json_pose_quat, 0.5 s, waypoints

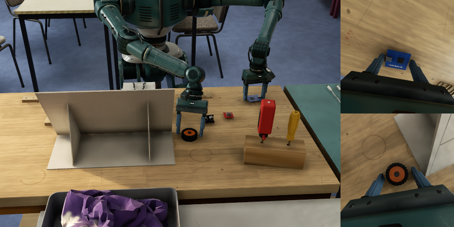R 648 -9 20, 43 -20 -88, -42 -91 1, 74. L 460 327 18, 0 0 -100, -3 -100 0, 69. Base. Camera 1770 -355 844, -82 20 -54, 24 97 0
{"right": {"position": [0.648, -0.009, 0.020], "rotation": [0.056, 0.947, -0.210, 0.237], "gripper": 0.074}, "left": {"position": [0.460, 0.327, 0.018], "rotation": [0.000, 1.000, -0.017, -0.001], "gripper": 0.069}, "base": [0.000, 0.000, 0.000]}

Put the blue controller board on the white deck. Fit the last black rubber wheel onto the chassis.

{"right": {"position": [0.650, -0.011, 0.019], "gripper": 0.019}, "left": {"position": [0.460, 0.327, 0.017], "gripper": 0.050}}
